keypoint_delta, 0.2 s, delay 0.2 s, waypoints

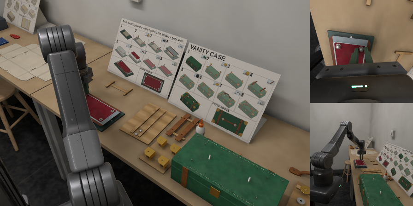R -338 793 1036, 0 100 0, 44 0 90, 17. Base. Camera 834, 0 64 77, 100 0 0

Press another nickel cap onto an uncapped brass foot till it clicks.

R526483475 B500500500
